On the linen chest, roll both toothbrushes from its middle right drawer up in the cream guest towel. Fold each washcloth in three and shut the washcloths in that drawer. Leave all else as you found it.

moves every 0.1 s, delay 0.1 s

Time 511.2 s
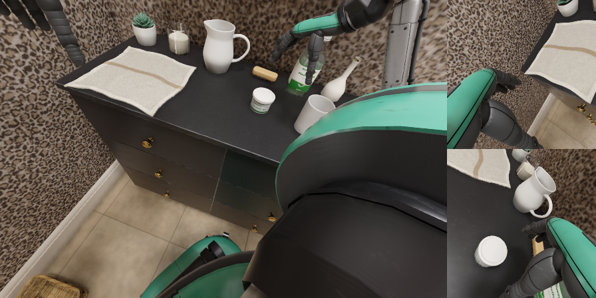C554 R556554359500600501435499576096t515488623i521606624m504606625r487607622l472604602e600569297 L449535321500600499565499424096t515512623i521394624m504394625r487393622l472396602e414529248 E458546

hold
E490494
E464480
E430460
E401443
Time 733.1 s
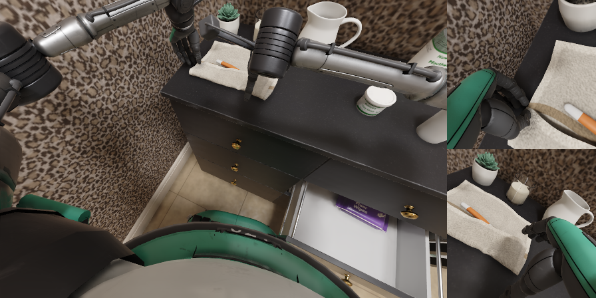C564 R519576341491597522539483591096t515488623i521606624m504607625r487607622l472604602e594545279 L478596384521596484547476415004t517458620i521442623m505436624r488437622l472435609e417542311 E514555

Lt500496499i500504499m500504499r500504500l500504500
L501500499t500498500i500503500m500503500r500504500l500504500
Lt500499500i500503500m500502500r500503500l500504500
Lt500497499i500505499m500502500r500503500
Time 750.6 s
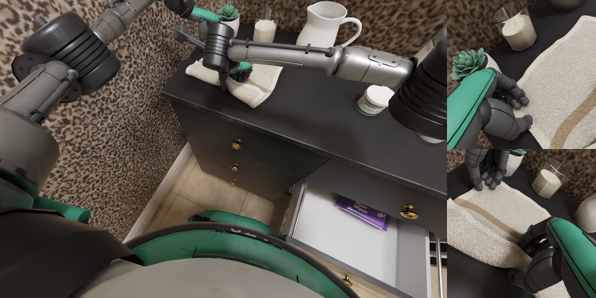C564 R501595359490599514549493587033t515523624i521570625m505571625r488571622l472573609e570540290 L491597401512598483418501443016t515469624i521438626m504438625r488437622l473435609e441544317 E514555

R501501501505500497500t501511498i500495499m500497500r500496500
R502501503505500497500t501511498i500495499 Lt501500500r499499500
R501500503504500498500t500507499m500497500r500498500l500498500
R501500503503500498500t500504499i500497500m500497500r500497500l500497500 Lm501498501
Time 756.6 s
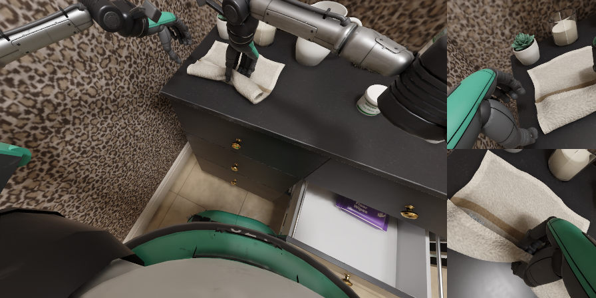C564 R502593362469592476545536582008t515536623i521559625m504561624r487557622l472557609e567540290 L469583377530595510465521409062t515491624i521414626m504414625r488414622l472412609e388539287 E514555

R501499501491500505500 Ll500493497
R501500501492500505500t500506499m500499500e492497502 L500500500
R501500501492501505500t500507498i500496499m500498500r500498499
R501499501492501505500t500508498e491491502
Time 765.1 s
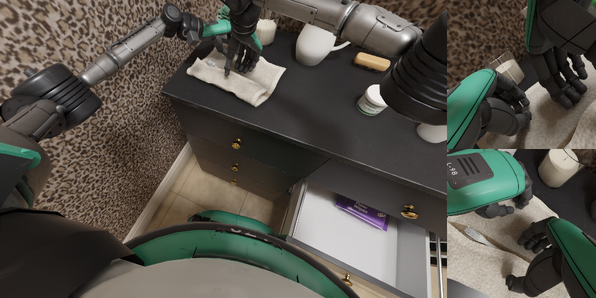C564 R504591367469593480551534579051t515514624i521580625m504581625r487581622l472583609e563534292 L508596392545589505421543456007t516462624i521440626m504440626r488440622l472438609e425558309 E514555

R499500499 Lt498507502
R499500498 Lt498508502
R498500496
R498500494 Lt498509502
R497500492 Lt498510502
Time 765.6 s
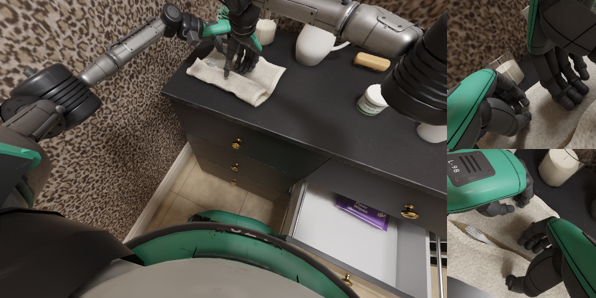C564 R504591366469593480551534579051t515514624i521580625m504581625r487581622l472583609e564534292 L508596392545589505421543456008t515463624i521440626m504440626r488440622l472438609e425558309 E514555

R497500492
R496500492 Lt498511502
R495500491
R496500491e504497499 Lt498511502
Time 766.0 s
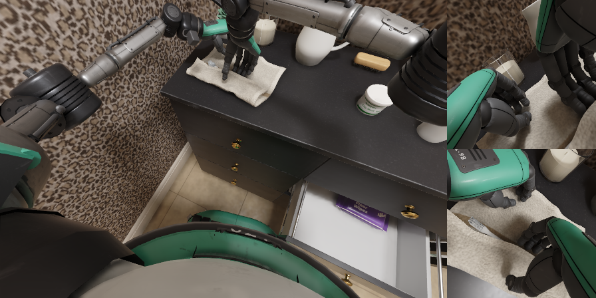C564 R503591363469593480551534579051t515514624i521580625m504581625r487581622l472583609e566534291 L509596392545589505421543456008t515463624i521440626m504440626r488440622l472438609e425558309 E514555

R496500492e504496499 Lt498512502
R497500493
R497501493
R497500495
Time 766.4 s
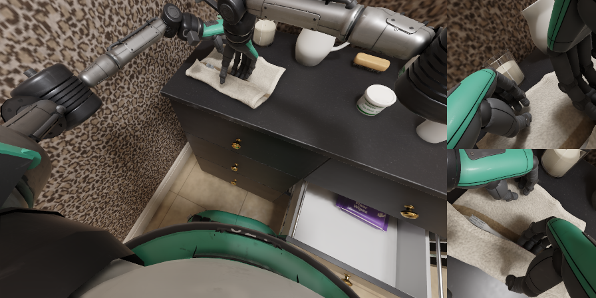C564 R501591360469593480551534579052t515514624i521580625m504581625r487581622l472583609e567533291 L509596392545589505421543456010t515465624i521440626m504440626r488440622l472438609e425558309 E514555

R498500497 Lt499512502
R499500498
hold
hold
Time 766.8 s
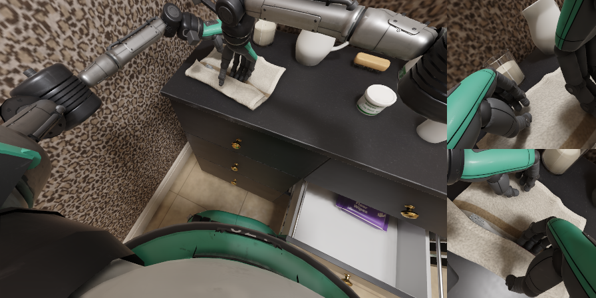C564 R500591358469593480551534579052t515514624i521580625m504581625r487581622l472583609e568533291 L509596392545589505421543456010t515465624i521440626m504440626r488440622l472438609e425558309 E514555

hold
hold
hold
R499500501 Lt499512503
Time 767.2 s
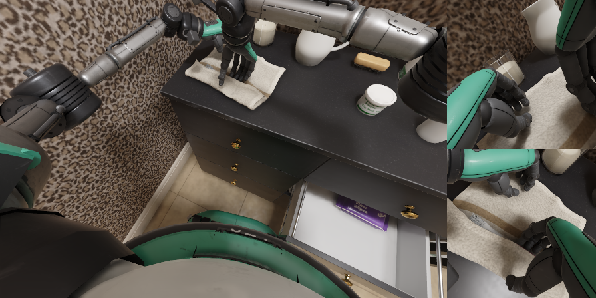C564 R500591358469593480551534579052t515514624i521580625m504581625r487581622l472583609e568533291 L509596392545589505421543456010t515465624i521440626m504440626r488440622l472438609e425558309 E514555

hold
hold
hold
hold
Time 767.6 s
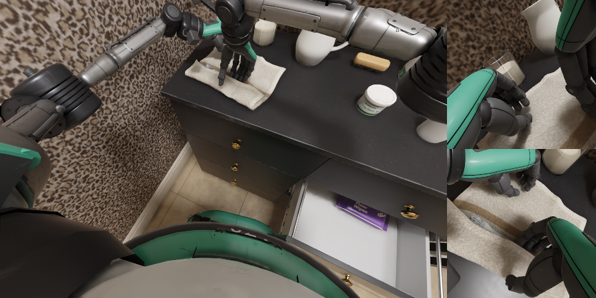C564 R500591358469593480551534579052t515514624i521580625m504581625r487581622l472583609e568533291 L509596392545589506421543456010t515465625i521440626m504440626r488440622l472438609e425558309 E514555

R501499502t500499500i500501500r500501500 L497501499t499513502i500499500m500499500r500499500l500499500
R502497504501499499500t500497500i500503500m500502500r500502500l500502500 L494497498t499514501l500498500
R503495505503499498500 L491491497t499514501i500498500m500498500r500498500
R503494504504499498500m500502500r500502500 L488487496m500499500r500499500e485491498
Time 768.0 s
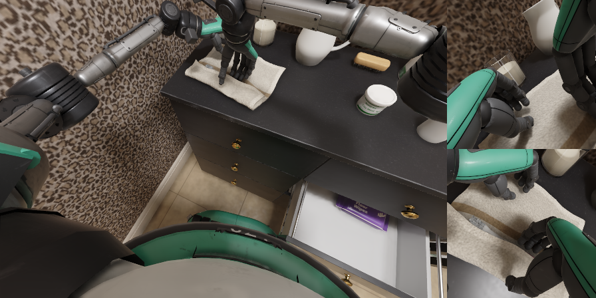C564 R501590359470593481551533580054t515512624i521582625m504582625r487582622l472585609e568533291 L507594391545589505421542456018t515473626i521440626m504439626r488439622l472437609e424558309 E514555

R504493500505499498500t500498500l500501500 L484485494499497502500t499508500i500496500m500496500r500496500l501496500
R505491496506499497500t500498500i500502500m500502500r500502500l500501500 L480486491497494503500t500495499i500498500m500498500r500498500l501498500
R506491491506499497500 L476489488496492504500t501496499i500494500m500494500r500494500l500494500
R506492488506499498500l501501500 L474491486496491504500t501492499i500498500m500498500r500498500l500498500
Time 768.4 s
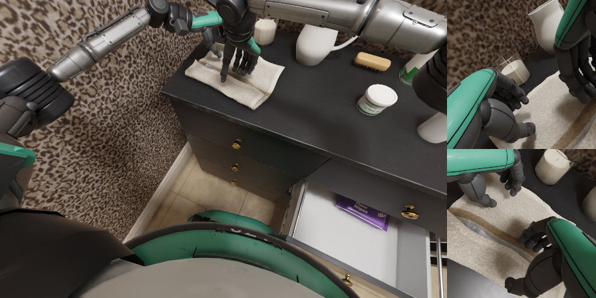C564 R503587359473596488551524582059t515510624i521584625m504584625r487584622l472586609e570531290 L500589388542591505422539450027t514478626i521436626m504436626r488436622l473434609e415553307 E514555

R507493487506500498500t500499500m500501500 L473493484495491504500t501501499i500493500m500493500r500493500l500493500
R506494486506500498500t500498500i500501500m500501500r500501500l500501500 L474495483495491505500t501498499i500499499m500499499r500499500l500499500
R505496486506500497500l500501500 L478496483495491505500t500505500i500494500m500494500r500494500l500494500
R505497486505499497500t500499500 L483497482496490505500t500501500i500499500m500499500r500499500l500499500
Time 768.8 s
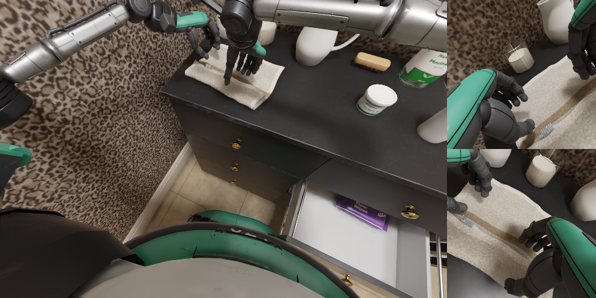C564 R505584353476597497551515584061t515509624i521585625m504585625r487585622l472588609e577529289 L489587382535594505428530438029t515475624i521432625m504431625r488431622l472429609e403547301 E514555

R504498487504500498500e510494496 L487498481495489504500t500507500i500493500m500493500r500493500l500493500
R503500487504500499500e508495497 L490499482494489503500t500501500i500499500m500499500r500499500l500499500
R502501487504500499500 L492501482494488502500t500506500i500494500m500494500r500494500l500494500
R501502486503500499500 L493503482494488502500t500502500i500499500m500499500r500499500l500499500
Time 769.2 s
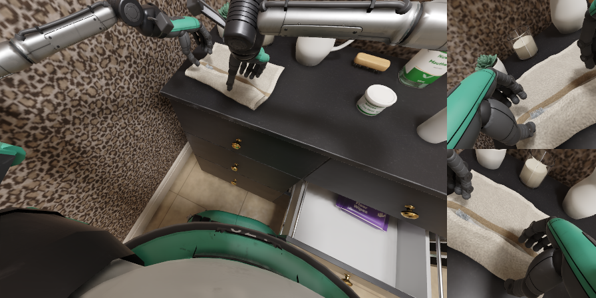C564 R507584348479598504552508585062t515508624i521585625m504585625r487585622l473588609e581527287 L483586374529596503437522425038t515480625i521427626m504427625r488426622l472424609e395542295 E514555

R501503486503501498500 L493503483494487503500t500507500i500493500m500493500r500493500l500493500
R501504486503501498500 L493503483494487503500t500501500i500499500m500499500r500499500l500499500
R500505486503500498500 L494505483495488503500t500506500i500494500m500494500r500494500l500494500
R499506486503500499500 L495506483494488502500t500501500i500499500m500499500r500499500l500499500
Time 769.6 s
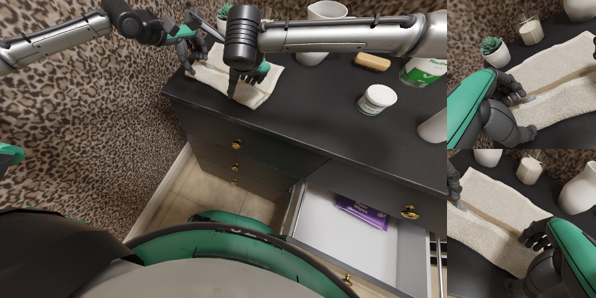C564 R508585343481598509553502585062t515508624i521585625m504585625r487585622l473588609e583527286 L480588367526597500451513414048t515484625i521422626m504422625r488421622l472419610e391540291 E514555

R499506486503500499500 L496507485494489502500t500506500i500494500m500494500r500494500l501496500
R499506488503500499500 L497506488495490502500t500502500i500499500m500499500r500499500l500499500
R499505491e497499501 L498505491497493502500t500505500i500495500m500495500r500496500l500497500
R499504494501501499500 L499504494498495502500l500497500
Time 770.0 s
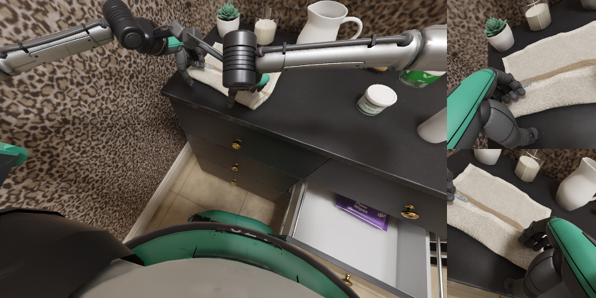C564 R507588338483598514553498585062t515508624i521585625m504585625r487585622l473588609e584528286 L478591361523597497465505407056t515489625i521418626m504417625r488417622l472415610e390540289 E514555

R499502496 L499503496
R499501498500500500500
L500500500
R500499500
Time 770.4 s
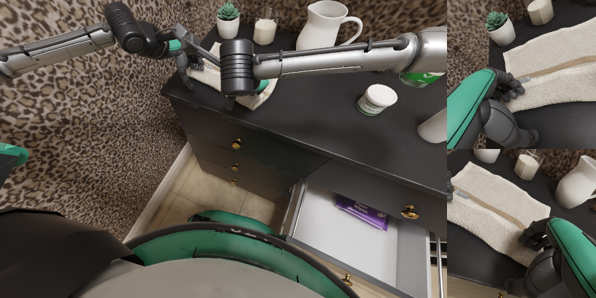C564 R507589336483598514553497585062t515508624i521585625m504585625r487585622l473588609e584528286 L478592360522598496468504405063t515492625i521414626m504414625r488415622l472412610e390540289 E514555

hold
hold
hold
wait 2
R501501499 L500501500500501500500
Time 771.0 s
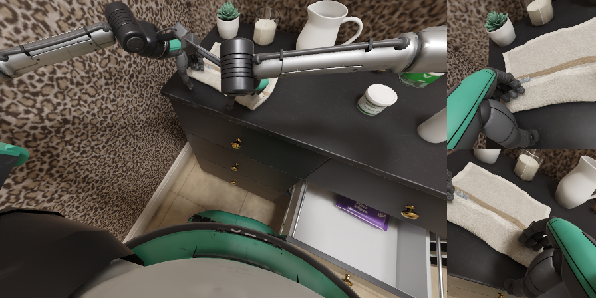C564 R507589337483598514553497585062t515508624i521585625m504585625r487585622l473588609e584528286 L478592360521598496467504406063t515492625i521414626m504414625r488415622l472412610e390540289 E514555

R501502498 L499502501500503500500
R501504497 L498504501499506500500e500497500
R501505497500499500500 L498506502499507500500e499496500
R501506497 L498506503500508499500
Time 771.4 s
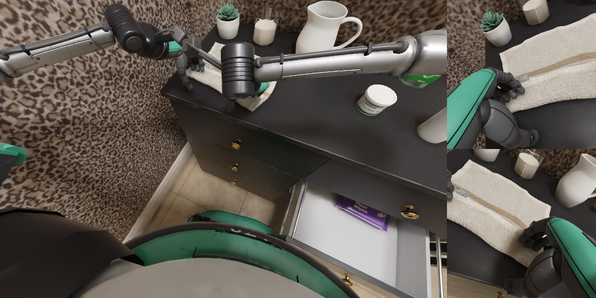C564 R507590336483598514553497585062t515508624i521585625m504585625r487585622l473588609e584528286 L478593360521598494462503408063t515492625i521414626m504414625r488415622l472412610e390540289 E514555

R502507496500499500500 L498507503500508500500
R502506496 L497506503500508500500
R502507496 L498506502500508500500
R501506497500499500500 L498505502500506500500
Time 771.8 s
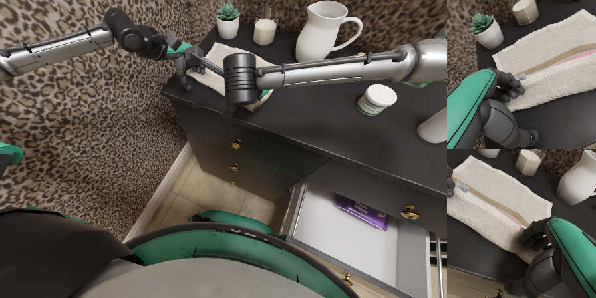C564 R508592334483598514552497585062t515508624i521585625m504585625r487585622l473588609e585529286 L477596361521597492452503413063t515492625i521414626m504414625r488415622l472412610e390540289 E514555

R501504498 L499504501500504500500r500499500
R500502497 L498503499
R499502495501500500500m500501500r500501499 L497503496r500498500l500499500
R497502493502499499500 L496503492500500500500
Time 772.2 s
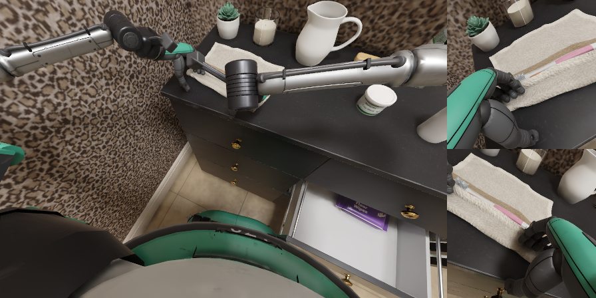C564 R508594334483597514551496586062t515508624i521585625m504586625r487586622l473588609e586530286 L476596362521597492447504415063t515492625i521414626m504414625r488414622l472412610e390540290 E514555

R496502491503499498500i500501500 L495503489r499499500
R496502489503499497500 L494503486500499499500m500501500l500498499
R496502488503498497500t500499500l500501500 L493503485t500501500l500500499
R496502489504498498500e494498502 L492503485500499500500
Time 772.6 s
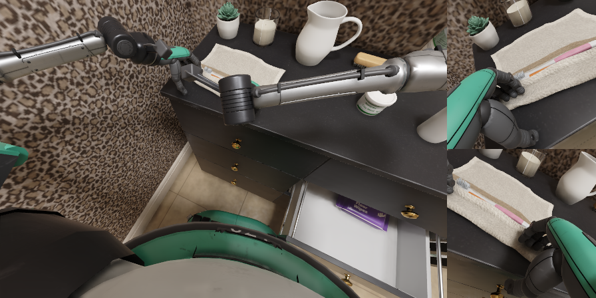C564 R507594330486597519549490586064t515508624i521586625m504587625r488587621l473588609e584530286 L474596357522597494448506415064t515492625i521414626m504413625r488412622l473412610e387539286 E514555

R496503490504498497500r500500501 L493503486500499500500
R497503491504499497500m499499500 L494503487500499500500m500502500r500501500l500499500
R497503492505499497500t500499500i500501500r500500501 L494504487500499500500i500499500l499496499
R498503493505499496500 L494504488501499499500
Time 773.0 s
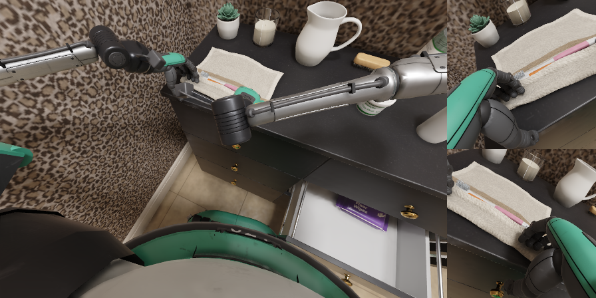C564 R506595326489596525547483587064t515507624i521586625m504587625r488588622l472589609e582530287 L472597352522597496448508415064t515493625i521414626m504412625r488412622l473415610e384537281 E514555

R498503494506498496500m500499500l500501500 L494504489502499499500
R498504495506498496500 L495504490504499498500
R498504495507499496500t500499500i500501500m500500501r500501500 L495505490507499496500t500501500i500499500r499500500l500499500
R498504495507499496500 L495506490508499496500
